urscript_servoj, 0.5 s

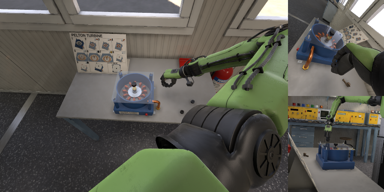R joints -50 95 96 11 73, 397 -442 171, 9 1 -100, 88 47 8, 16, tips 15 30 125, 24 62 126, 5 61 125, -10 43 56. Torso joints 776. Base. Head -37 57. Camera 106 -43 778, 43 -33 -84, -61 -80 0
servoj([-0.8693, 1.6558, 1.6825, 0.1837, 1.2661])
rq_move(211)
set_thumb([0.015, 0.030, 0.125])
set_index([0.024, 0.062, 0.126])
set_middle([0.005, 0.061, 0.125])
set_ring([-0.010, 0.043, 0.056])
set_torso([0.776])
set_base([0.000, 0.000, 0.0000])
set_head([-0.6507, 1.0005])

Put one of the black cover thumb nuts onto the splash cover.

servoj([-0.8248, 1.7390, 1.7700, 0.1228, 1.3075])
rq_move(251)
set_thumb([0.018, 0.054, 0.117])
set_index([0.021, 0.046, 0.121])
set_middle([0.005, 0.051, 0.121])
set_base([0.000, 0.000, -0.0004])
